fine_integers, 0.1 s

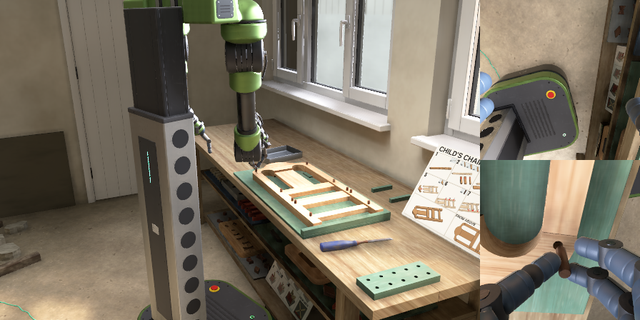R 440 149 73, -8 5 -100, -100 6 8, 6, tips 0 -8 145, 12 20 147, -12 11 146. L 276 401 114, -1 0 -100, 94 -35 -1, 111, tips 0 65 146, 12 -63 147, -12 -63 147. Base. Camera -853 -1361 774, 59 74 -32, 78 -63 -3
43968,14875,7342,21384,-22688,-1449,640,0,-802,14496,1151,2020,14669,-1152,1074,14640,27603,40120,11392,-25796,-17831,35,11096,0,6491,14565,1152,-6311,14672,-1151,-6320,14675,0,0,0

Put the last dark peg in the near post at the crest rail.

44132,14724,7210,21329,-22641,-1357,0,0,-343,14298,1151,2030,14676,-1152,406,14393,27609,40112,11395,-25787,-17825,23,11098,0,6485,14570,1151,-6331,14699,-1152,-6286,14650,12,10,1
